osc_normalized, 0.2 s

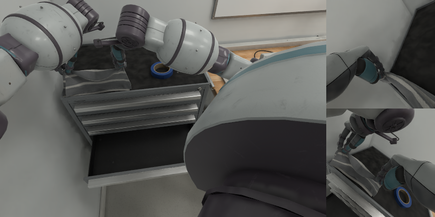R 590 -426 1096, 14 3 -99, 85 -52 10, 0, tips 21 63 148, 34 65 154, 5 64 152. L 773 -290 1074, -6 35 -93, -97 -25 -3, 0, tips 22 -53 151, 31 -71 155, 6 -67 153. Camera 107 -61 1518, 38 -52 -77, -80 -60 0

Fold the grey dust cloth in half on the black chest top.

[0.014, -0.014, -0.080, 0.000, 0.000, 0.000, 1.00, 0.000, 0.000, 0.000, 0.000, 0.000, 0.000, 0.000, 0.000, 0.000, 0.012, -0.015, -0.075, -0.028, -0.002, -0.013, 1.00, 0.000, 0.000, 0.000, 0.000, 0.000, 0.000, 0.000, 0.000, 0.000]
